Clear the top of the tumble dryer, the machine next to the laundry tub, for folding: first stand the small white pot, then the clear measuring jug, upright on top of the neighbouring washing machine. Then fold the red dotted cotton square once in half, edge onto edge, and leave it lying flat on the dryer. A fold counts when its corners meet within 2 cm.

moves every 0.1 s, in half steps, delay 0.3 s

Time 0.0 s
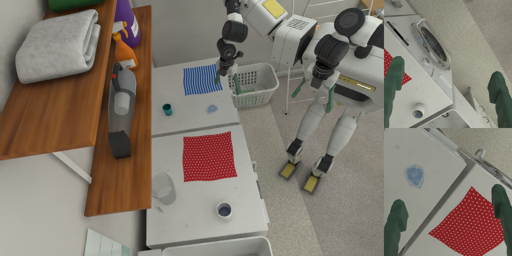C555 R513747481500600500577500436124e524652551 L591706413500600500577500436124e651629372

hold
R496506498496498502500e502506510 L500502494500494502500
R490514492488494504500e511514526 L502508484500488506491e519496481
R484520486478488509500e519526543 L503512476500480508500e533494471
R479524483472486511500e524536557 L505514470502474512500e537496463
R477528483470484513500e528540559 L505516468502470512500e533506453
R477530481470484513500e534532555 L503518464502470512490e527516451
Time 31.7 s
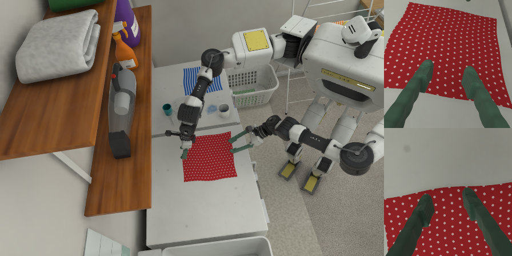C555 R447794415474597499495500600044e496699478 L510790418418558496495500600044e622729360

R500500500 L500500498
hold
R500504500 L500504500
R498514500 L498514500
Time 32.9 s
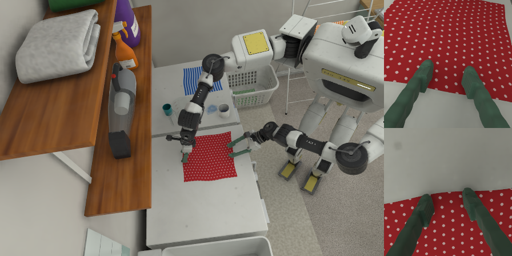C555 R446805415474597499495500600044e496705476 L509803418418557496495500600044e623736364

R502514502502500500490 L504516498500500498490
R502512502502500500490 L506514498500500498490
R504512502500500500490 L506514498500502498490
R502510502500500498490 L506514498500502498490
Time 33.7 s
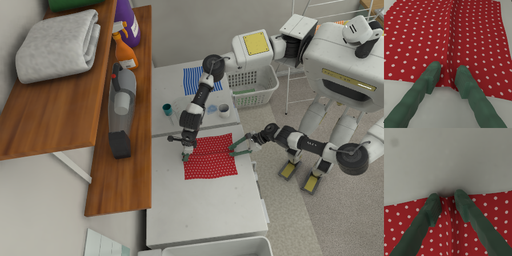C555 R447807415474597498495500600017e496707477 L510805418417556496495499600022e624737363

R500506504 L508510500
R500504502502502500495
hold
R498504500500500500500 L504510500498500498495
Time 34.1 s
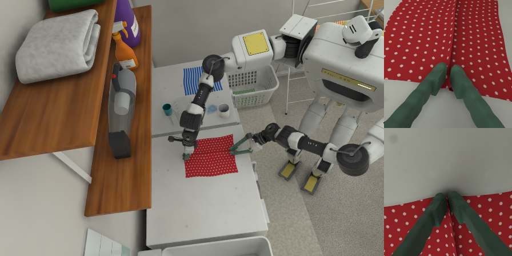C555 R448807415474597498494500600003e496707477 L511805418418556496495499600004e624737363

hold
R496504502
hold
R496502502 L502508500
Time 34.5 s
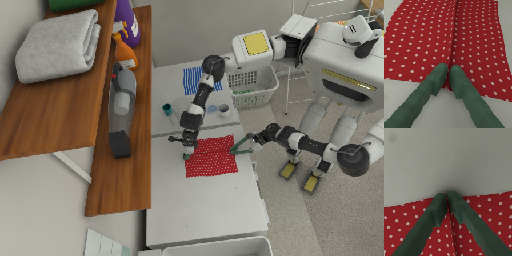C555 R448807415474597499495500600002e496707477 L511805418417556496495500600003e624737363

R496496502 L502502500
R496484502 L504488502
R496464502 L506468502
R500444502 L508446504
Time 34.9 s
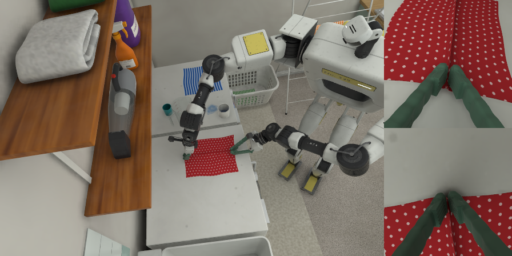C555 R448807415475597499495500600002e496707477 L511805418418556495495500600002e624737363

R504426504e496458514 L512430506
R506418508e499444518 L516420508500500498500
R510414512e501434522 L518416509
R516416514e503430522 L524416513
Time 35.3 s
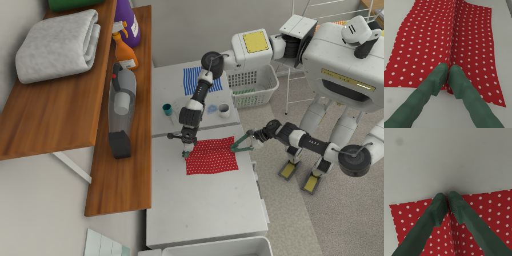C555 R449799415475597499495500600002e496703479 L512797419418557496495500600002e624735361

R523424519e505432524 L531426517e500500498
R523434517e507436524 L531436519e496498504
R519458517e506454516 L526458515
R510474512 L516472510
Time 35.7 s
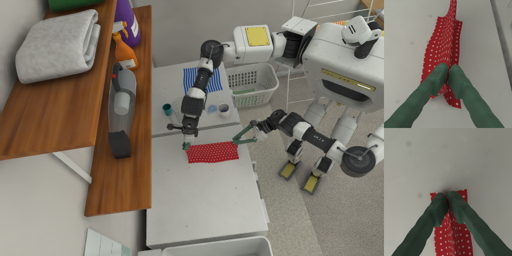C555 R452782417474597498494500600002e496691483 L516780421418557496495500600002e625732358

R502488506 L510488506
hold
R496498500500500502500
hold
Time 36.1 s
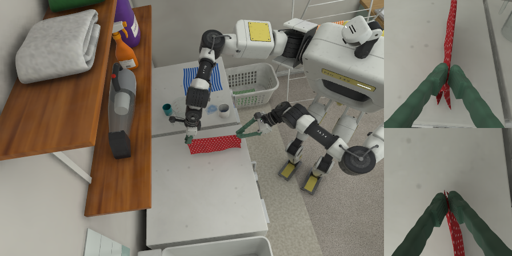C555 R456774420475597499495500600002e497681487 L520772423418557496495500600002e624732359

hold
hold
hold
hold
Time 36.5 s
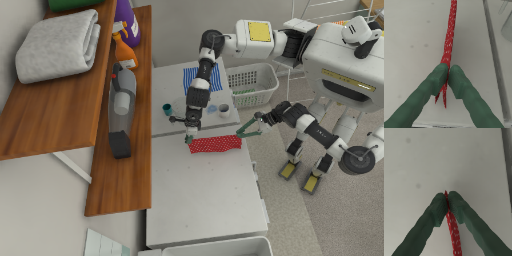C555 R456774420475597499495500600002e497681487 L520772424418557496495500600002e624732360

hold
hold
hold
hold
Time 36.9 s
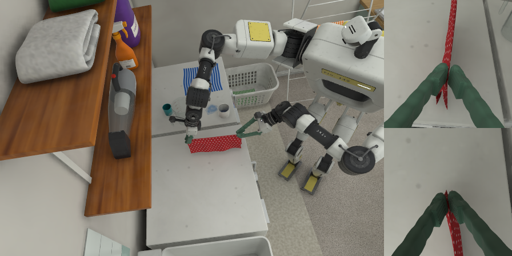C555 R456774420475597499495500600002e497681487 L520772423418557496495500600002e624732360

hold
hold
hold
hold
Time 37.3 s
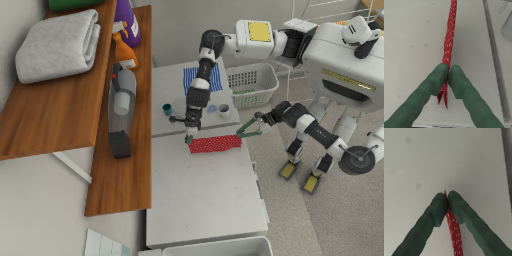C555 R456774420475597499495500600002e497681487 L520772424418557496495500600002e624732360

R496508494 L504510496
R494520488 L506522488
R493540476 L507542476
R495554464 L507556466502502498500
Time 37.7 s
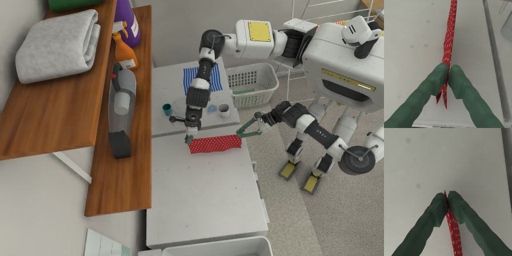C555 R456774420475597499495500600002e497681487 L520772424418557496495500600002e624732360

R495562454 L509564456
R495564448498502504500 L509564450
R496560444 L508562446
R496556442 L510560442
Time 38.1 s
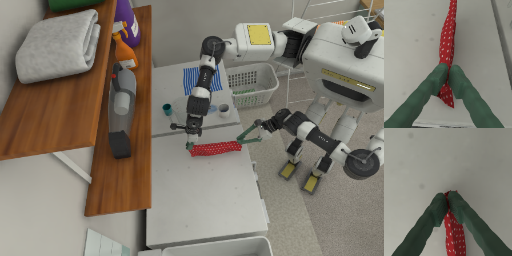C555 R456783415475597499495499600002e497685481 L520782418418557496495500600002e627733356

R498550438 L510554438
R498546434 L510548436
R496536434 L510538436
R496528438498500502510 L510530438500500500510
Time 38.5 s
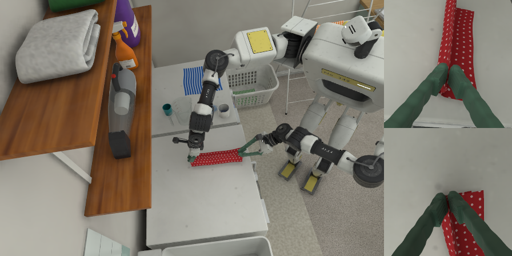C555 R457796403475597499495500600002e499693468 L521794406418557496495500600002e632733349

R497516448498500502507 L509520448500500500507
R497508460498500502523 L509512460500500498523
R501504470500500502500 L505504470
R499500478500500502528 L501500478500500500531
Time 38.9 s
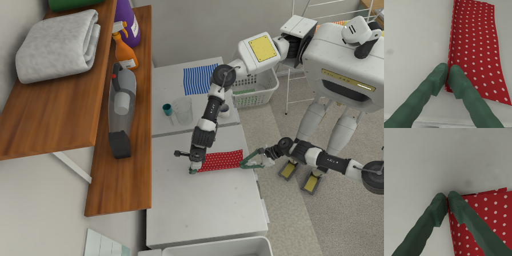C555 R457803390474597499495500600005e506701453 L522802393418557496495499600004e638734343

R499496482 L501496482
R500490486500500500519 L502490486498500500519
R496472492 L506470494
R490448500 L510448502
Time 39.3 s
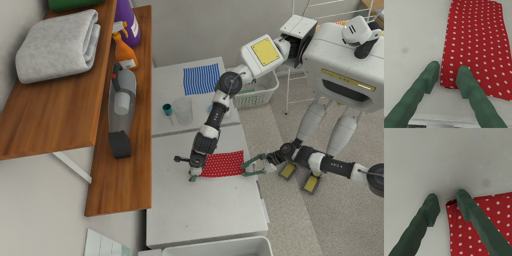C555 R457804384474596499495500600033e511704445 L523803387418557496495499600033e642733339

R482424513e491448518 L514426514
R477410523e485436526 L519412525e498456488
R475406529 L521406531e492452492
R475412531 L521410533e488456498
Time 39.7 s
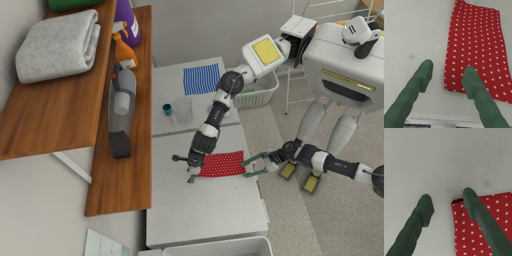C555 R456796383474596499495500600045e513701443 L524795386418557496495500600045e643730337

R483436525 L517436526
R486458516 L508456516
R492482508 L504480508
R498494502
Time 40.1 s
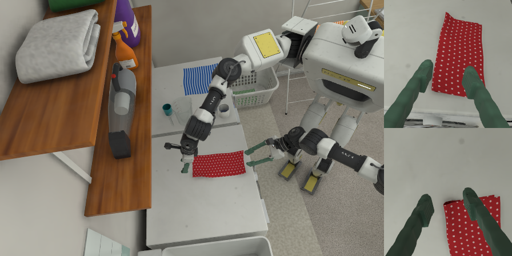C555 R450777389474596499495500600045e510689448 L529776393418557496496500600045e642721335

hold
hold
hold
hold
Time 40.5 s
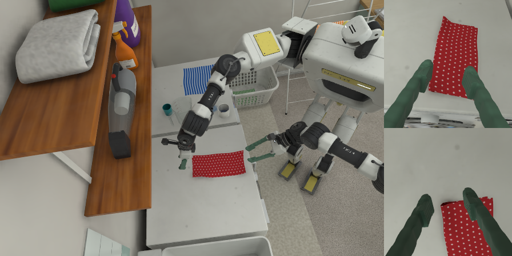C555 R449773390474597499495500600045e509685450 L530772394418557496495500600045e640719336

hold
hold
hold
hold
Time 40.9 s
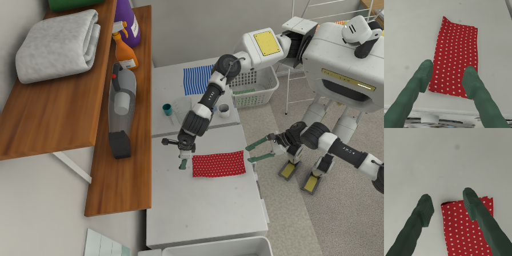C555 R449773390474596499495500600045e510685450 L530772394418557496495500600045e640718336

hold
hold
hold
hold
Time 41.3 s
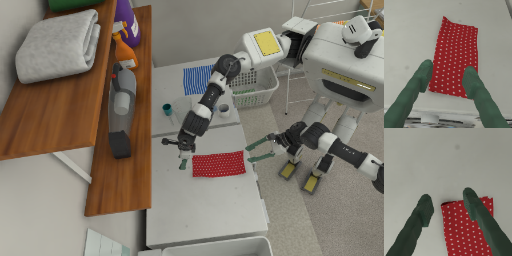C555 R449773390474596499495500600045e510685450 L530772394418557496495500600045e640718336

done
